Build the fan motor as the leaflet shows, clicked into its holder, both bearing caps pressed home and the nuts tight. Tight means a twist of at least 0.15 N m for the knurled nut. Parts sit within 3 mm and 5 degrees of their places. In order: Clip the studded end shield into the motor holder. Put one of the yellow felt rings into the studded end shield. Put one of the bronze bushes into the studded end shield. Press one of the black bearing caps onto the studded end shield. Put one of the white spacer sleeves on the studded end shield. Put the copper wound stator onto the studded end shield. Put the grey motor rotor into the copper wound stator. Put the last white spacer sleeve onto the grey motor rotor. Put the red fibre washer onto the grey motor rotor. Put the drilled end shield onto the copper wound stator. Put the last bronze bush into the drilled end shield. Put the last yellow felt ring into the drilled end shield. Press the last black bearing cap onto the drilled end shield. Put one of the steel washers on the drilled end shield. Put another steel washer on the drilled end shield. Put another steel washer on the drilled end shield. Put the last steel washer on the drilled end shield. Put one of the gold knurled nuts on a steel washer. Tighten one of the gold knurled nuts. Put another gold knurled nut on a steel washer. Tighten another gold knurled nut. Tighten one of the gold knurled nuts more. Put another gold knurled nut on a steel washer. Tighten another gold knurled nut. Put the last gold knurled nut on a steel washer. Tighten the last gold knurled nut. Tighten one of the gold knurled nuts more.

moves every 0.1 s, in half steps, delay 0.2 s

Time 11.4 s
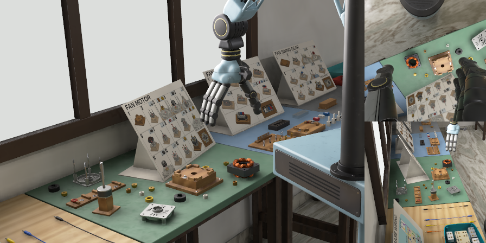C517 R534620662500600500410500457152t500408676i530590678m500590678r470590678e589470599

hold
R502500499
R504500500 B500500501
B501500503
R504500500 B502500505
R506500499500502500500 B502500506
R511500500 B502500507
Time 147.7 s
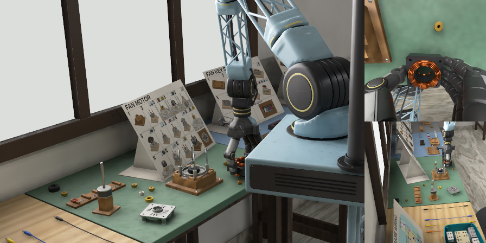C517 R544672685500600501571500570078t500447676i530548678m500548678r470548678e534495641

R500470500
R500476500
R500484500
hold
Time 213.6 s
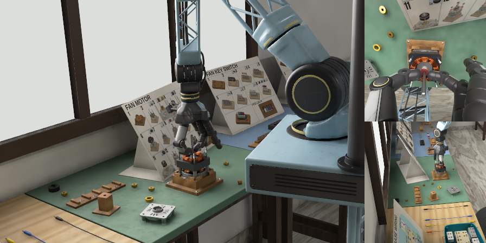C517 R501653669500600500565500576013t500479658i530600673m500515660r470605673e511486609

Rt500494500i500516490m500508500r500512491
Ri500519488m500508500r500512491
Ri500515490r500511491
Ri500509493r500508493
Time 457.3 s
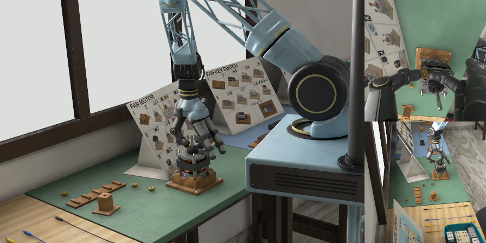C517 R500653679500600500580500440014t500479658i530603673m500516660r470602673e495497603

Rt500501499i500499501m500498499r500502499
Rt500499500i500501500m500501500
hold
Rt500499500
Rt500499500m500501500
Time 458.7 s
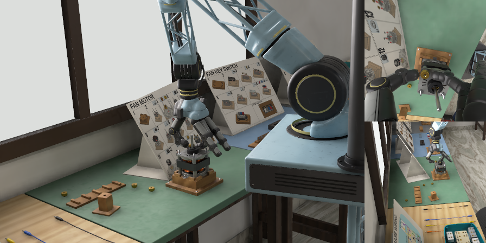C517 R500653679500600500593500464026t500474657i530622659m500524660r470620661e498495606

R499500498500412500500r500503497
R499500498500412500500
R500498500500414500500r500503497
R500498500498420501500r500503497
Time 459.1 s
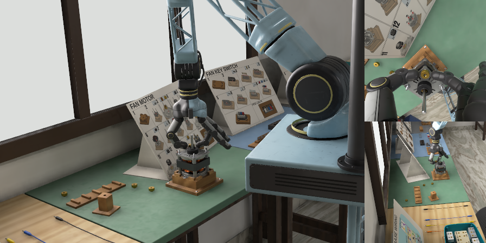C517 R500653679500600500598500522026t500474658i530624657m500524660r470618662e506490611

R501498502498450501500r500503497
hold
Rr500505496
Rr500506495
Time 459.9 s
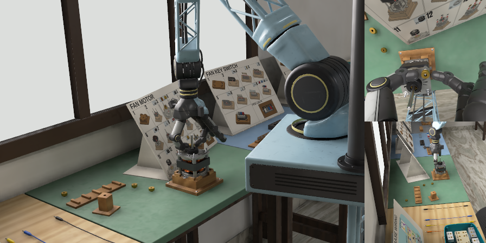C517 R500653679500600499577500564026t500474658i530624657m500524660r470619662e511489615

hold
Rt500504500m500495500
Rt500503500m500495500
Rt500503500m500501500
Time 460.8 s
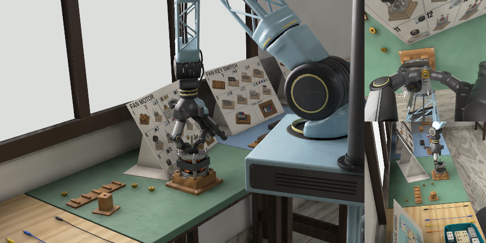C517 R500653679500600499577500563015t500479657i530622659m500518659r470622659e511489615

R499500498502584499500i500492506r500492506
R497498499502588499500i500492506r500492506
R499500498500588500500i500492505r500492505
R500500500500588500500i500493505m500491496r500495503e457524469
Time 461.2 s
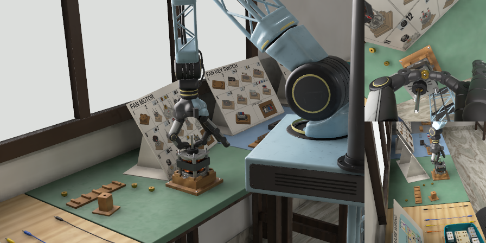C517 R500653679500600500598500517014t500480657i530612667m500517659r470612667e504492610

R500500500500588500500i500495503
R500500500502580499500i500496502r500496502
R500500500502550499500i500500499r500495503
R500500500500518500500i500498501r500495503
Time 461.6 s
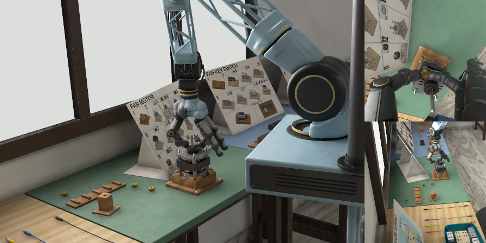C517 R500653679499600500588500453014t500480657i530604672m500517659r470606671e495497604

Ri500496502r500496502
hold
Rt500504498m500493497r500499500
Rt500501499i500502499m500498499r500501499
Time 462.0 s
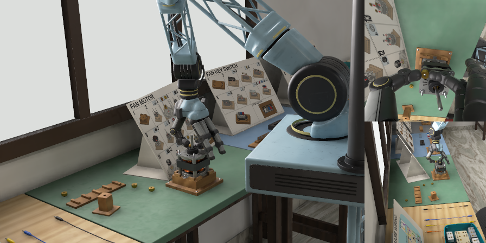C517 R500653679499600500580500440014t500480657i530601674m500517659r470600675e494497603

Rt500499500i500503498m500501500r500502499
hold
Rt500499500
Rt500499500i500501500m500501500
Rt500497500m500503500
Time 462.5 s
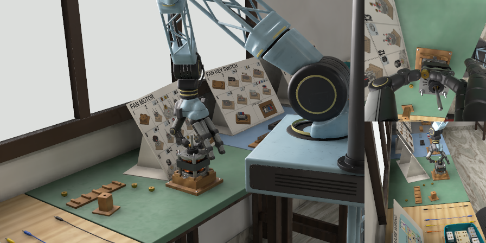C517 R500653679500600500580500441017t500478657i530602673m500519660r470601674e494497603

Rt500495500m500504500
Rt500496500
Rt500498500i500510493m500502500r500511493
R502500499500494500500i500514491r500516490
R502500499500464500500t500500501i500514490m500501500r500516489
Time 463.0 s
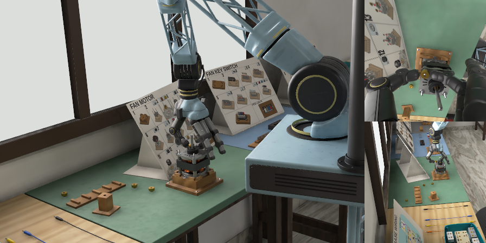C517 R500653679499600500580500441025t500474657i530603673m500522660r470602673e494497603

R500500500500430500500i500511491r500512490
R500500500500414500500i500505496r500505495
R500498500500412500500i500507493r500503497
R500498500500412500500i500507494
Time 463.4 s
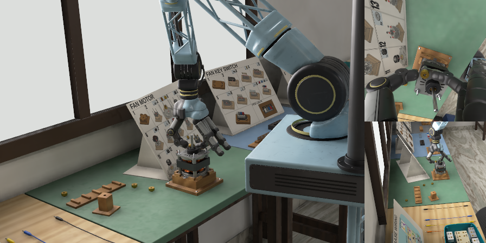C517 R500653679500600500598500480026t500474658i530617663m500523660r470617663e500494607

R500498500500412500500
R500500500500414500500r500506495
R502500499500420500500
R501500502500450500500i500501499
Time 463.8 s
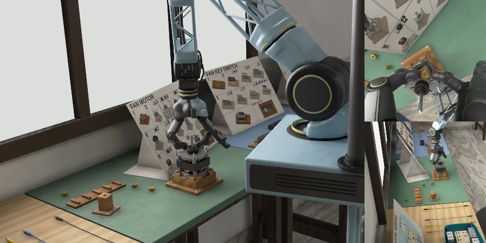C517 R500653679500600500593500538026t500474658i530623659m500523660r470615665e508490612

Rr500505496
R499500498r500505496
Ri500502498r500505496
R500500500498500501500i500502498r500504496
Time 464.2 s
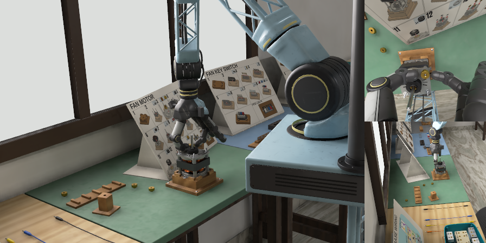C517 R500653679500600500577500564026t500474658i530623658m500523660r470619662e510489614

R500500500r500503497
R500500500500500500500
Rt500502500i500502498m500498500
Rt500505500m500495500
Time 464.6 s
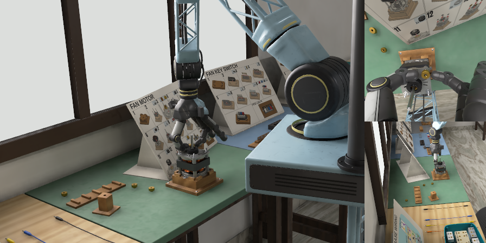C517 R500653679500600499577500564026t500474658i530623659m500523660r470624658e511489614

Rt500505500
Rt500504500m500495500
Rt500503500m500500501
Rt500503500m500501500
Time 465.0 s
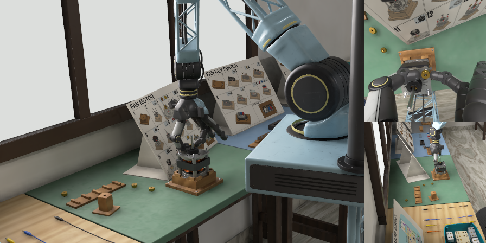C517 R500653679500600500577500564018t500478658i530622660m500520660r470625657e511489614

Rt500499499m500497498
Rt500501498i500500499m500493497r500496504
Rt500503497i500496503m500489495r500493506
Ri500493506r500493506
R499500498500506500500t500505498i500494505m500490496r500492506
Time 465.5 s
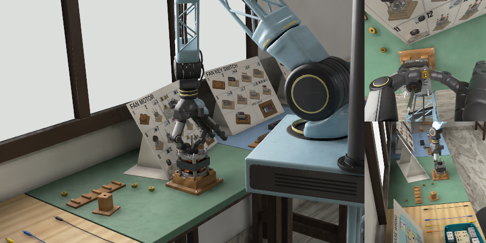C517 R500653679500600500577500564015t500479657i530618663m500518660r470621660e511489614

R499498498500536500500i500495503r500492506
R499498498500570500500i500496503r500492506
R499500498500586500500i500498501r500492505
R497500499500588500500r500492505
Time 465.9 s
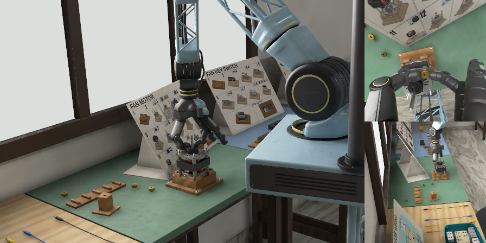C517 R500653679500600499591500541014t500480657i530607671m500517660r470612667e507490612

R500500500502588499500r500493504
R500500500502588499500i500496502r500493504
R500498500500588500500i500494503
R500500500500582500500
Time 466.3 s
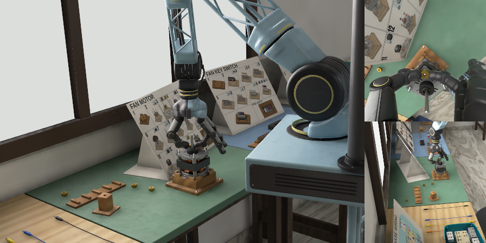C517 R500653679500600500597500476014t500480657i530607670m500517660r470603673e499494606

R500500500500550500500i500494503r500497501
R500500500500516500500i500494503
Ri500494503r500497501
Rr500497501
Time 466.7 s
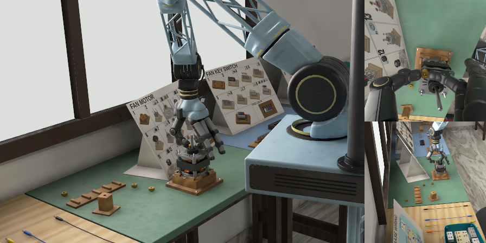C517 R500653679499600500580500440014t500480658i530599674m500517660r470598675e494497603

Rt500504498m500493497
Rt500501499i500501500m500498499r500501500
Rt500499500i500502499m500501500r500502499
hold
Rt500499500
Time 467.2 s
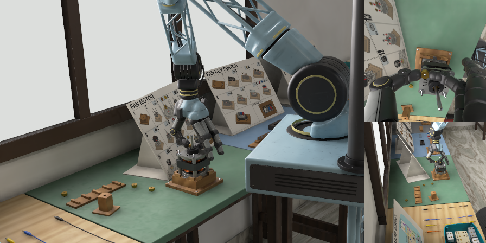C517 R500653679500600500581500441017t500478658i530598675m500518660r470597675e494497603

Rt500499500m500501500
Rt500497500m500503500
Rt500495500i500509495m500506500r500509495
Ri500516490m500505500r500518490
Rt500498500i500516490m500502500r500520488
R500500500500494500500i500515489r500515489
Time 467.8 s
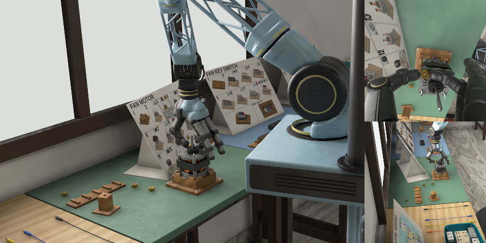C517 R500653679499600500581500441026t500474658i530606671m500523660r470606670e494497603

R500500500500464500500i500512491r500509492
R500498500500432500500
R503498501500416500500i500504496r500503498
R500500500500412500500
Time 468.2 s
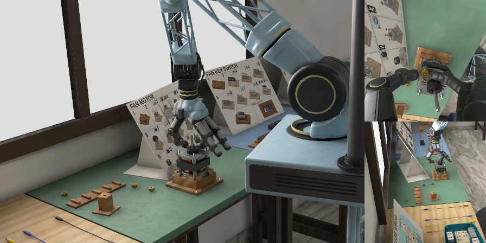C517 R500653679500600500593500464027t500474657i530623658m500523660r470618663e498495605

R500500500500412500500i500501499r500505496
R500498500500412500500t500501500r500505495
R500498500500412500500
R500500500500420500500r500504497
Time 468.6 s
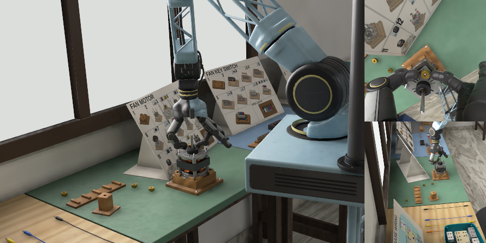C517 R500653679500600500596500530026t500474658i530624657m500523660r470622660e506491611

R500500500500450500500
Rr500504497
hold
hold
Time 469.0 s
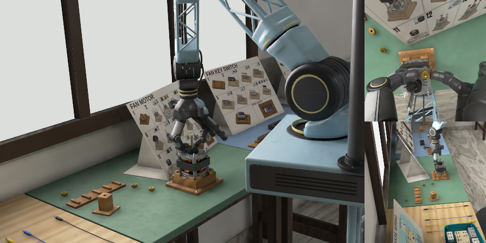C517 R500653679500600500577500564026t500474657i530624657m500523660r470625657e510489614

hold
Rt500503500m500496500
R500500500t500505500m500495500
Rm500495500
Rt500504500m500495500
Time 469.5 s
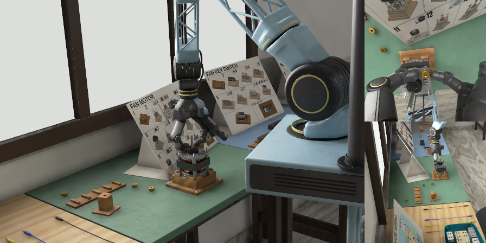C517 R500653679500600500577500564023t500476657i530624657m500521660r470624658e510489614

Rm500500499
Rt500499500m500498499
Rt500501499i500497503m500494497r500499501
Rt500503498i500493506m500490496r500495505
R500500500500520500500t500504497i500493506m500490495r500491508
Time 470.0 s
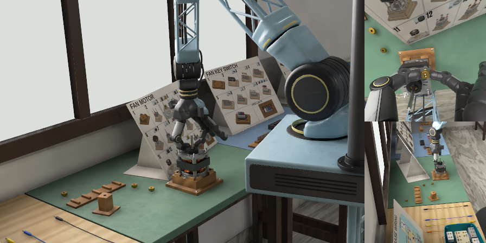C517 R500653679500600500577500563017t500479658i530624657m500519660r470624658e510489614

R500500500500554500500t500505498i500492506m500490496r500492507
R499500498500578500500i500492506r500492506
R500500500501588502500t500505498i500492506r500493505
R500500500500588500500i500492505r500495503
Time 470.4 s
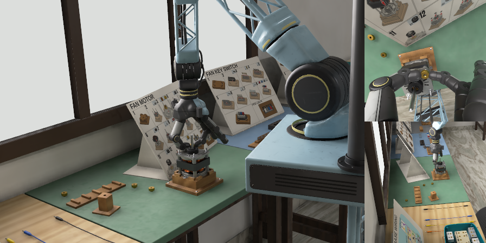C517 R500653679500600500591500541014t500479657i530616664m500517660r470616665e506491611

R500500500500588500500i500492505
R500500500500588500500i500492505r500502499
R500500500500588500500i500492504
R500500500500568500500e462522474
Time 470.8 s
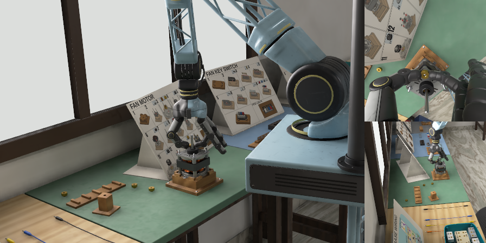C517 R500653679499600500597501476014t500479657i530606671m500517660r470604673e498495606

R500500500502532499500e477512484
Rt500505498i500496502m500491496e493504494
Ri500496502r500501499
hold
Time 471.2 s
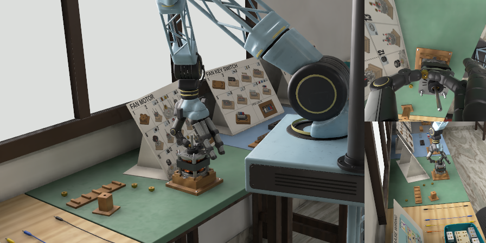C517 R500653679500600500580501440011t500481657i530598675m500515659r470607671e493498603

Rt500503499i500499500m500495498r500501499
Rt500499500i500502499m500499500r500502499
Rm500501500
Rt500499500
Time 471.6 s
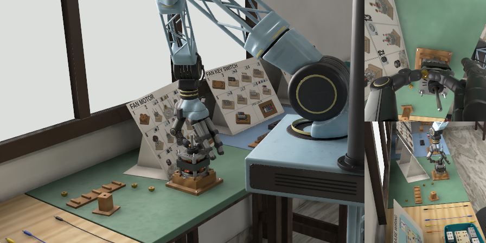C517 R500653679500600500581501441011t500481657i530595676m500515660r470603673e493497603

Rt500499499m500501499
R500500500t500498500r500502499
Rt500494501i500503499m500505500r500503498
Rt500494500i500515492m500508500r500509494
Rt500496500i500516490m500506500r500509494
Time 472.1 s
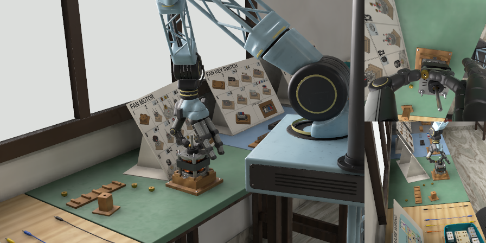C517 R500653679500600500581501441016t500478657i530597675m500517659r470606671e493498603

Rt500499500i500519487r500508494
Ri500513490m500500501r500507495
Ri500509492
R500500500500480500500i500504496r500506495
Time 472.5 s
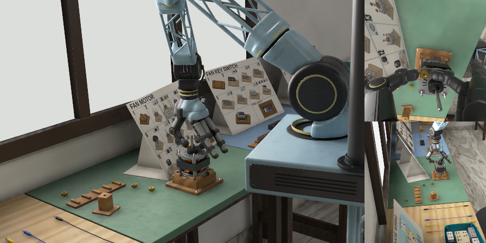C517 R500653679500600500581501441027t500474657i530620661m500524660r470616665e493498602

R500500500500446500500r500507494
R500500500500420500500i500505496
R501500502500412500500i500505496
R500500500500412500500i500505496
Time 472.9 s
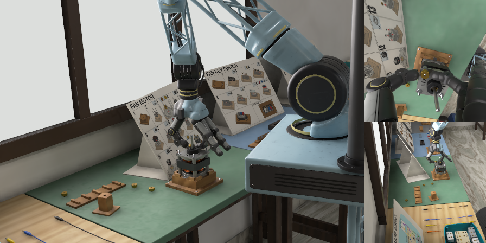C517 R500653679500600500593500464026t500474657i530620661m500523660r470623659e498495606

R500500500500414500500
R499498498498414501500m500501500
R500500500498412501500
R502500499500432500500i500502498
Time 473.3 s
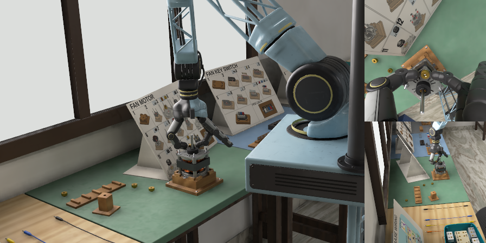C517 R500653679500600500596500529026t500474657i530623658m500523660r470624657e506491611

R500498500500468500500
hold
hold
hold
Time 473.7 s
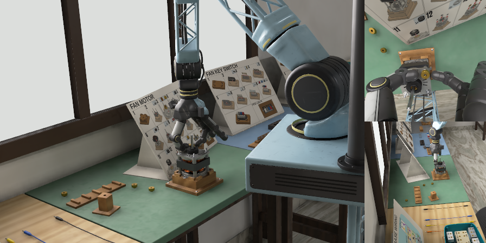C517 R500653679500600500576500564027t500474657i530623659m500524660r470625657e510489614

hold
Rt500502500i500502498m500498500
Rt500505500m500495500
hold
Rm500495500
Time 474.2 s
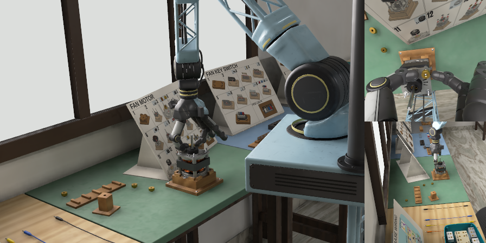C517 R500653679500600499577500564025t500475657i530622659m500523660r470625657e510489614

Rt500503501m500499500
R500500500
Rt500504500m500501500
Rt500500499i500502498m500496498
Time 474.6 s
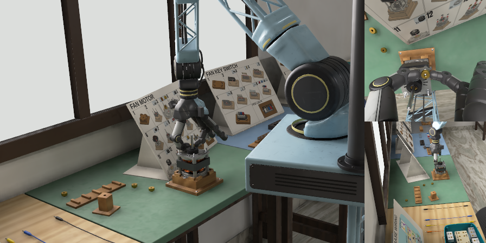C517 R500653679500600499577500564017t500480658i530622659m500520661r470625657e510489614

Rt500501498i500499500m500492497r500497503
Rt500503497i500495504m500489495r500493506
R500500500500506500500t500504497i500493505r500491508
R499500498500536500500t500505498i500494504m500490496r500492506
R499500498500570500500i500496502r500491506
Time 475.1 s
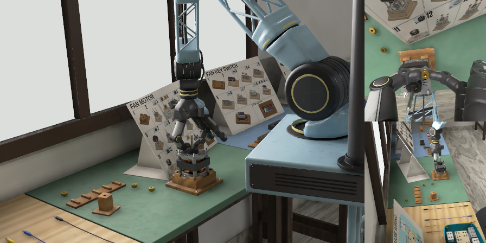C517 R500653679500600499580500560014t500480657i530611668m500518660r470617663e510489614

R500500500500586500500r500494504
R500500500502588499500i500502498r500499501
R499500503502588499500
R499500503500590500500
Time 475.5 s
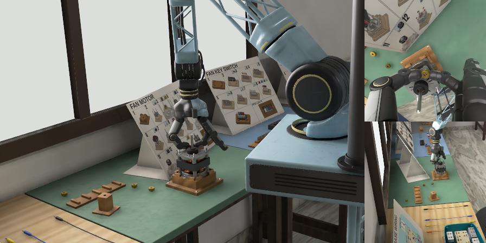C517 R500653679500600500600500501014t500480657i530603673m500517660r470606672e503492609

R501500502500588500500
R500500500500582500500
R500500500500552500500
hold
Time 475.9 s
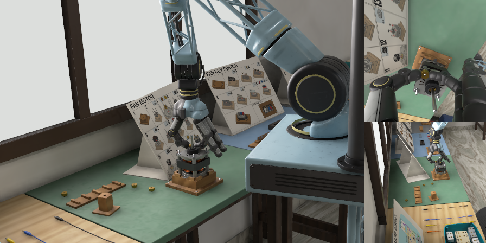C517 R500653679499600500585501447014t500480658i530602674m500517660r470608670e495497603

hold
hold
Rt500503499i500503498m500495498r500499500
Rt500499500i500501500m500499500r500501500
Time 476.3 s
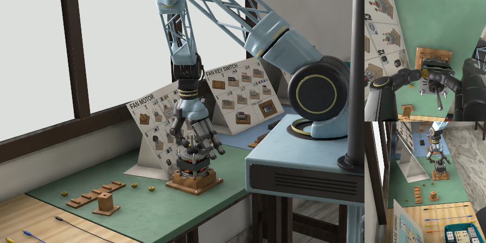C517 R500653679499600500580500440014t500480658i530602674m500517660r470608670e494497603

Rm500501500r500501499
Rt500499500
Ri500502499m500502500r500502499
Rt500498500i500504498m500503500r500503498
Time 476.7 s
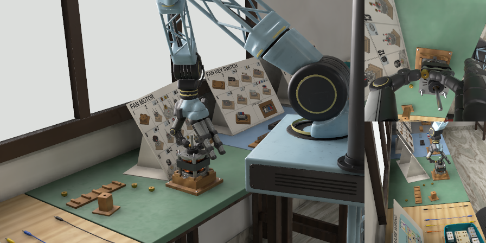C517 R500653679499600500580500441016t500478658i530602674m500518660r470608670e494497603

Rt500496500i500508494m500505500r500506496
Ri500513491r500510492
Ri500511492r500510492
Ri500515488r500508493
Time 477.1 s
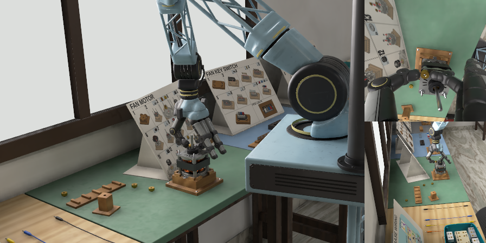C517 R500653679499600500581500441024t500475658i530608670m500522660r470615665e494497603

R500500500500480500500r500509492
R500500500500446500500r500509492
R500500500500420500500i500508493
R503500501500412500500r500505496
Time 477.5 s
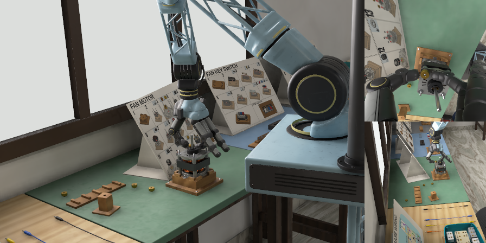C517 R500653679500600500590500457026t500474658i530617663m500523660r470620661e496496604

R500498500500412500500r500504496
R500500500500414500500r500502498
R500500500500414500500i500505496
R500498500500412500500
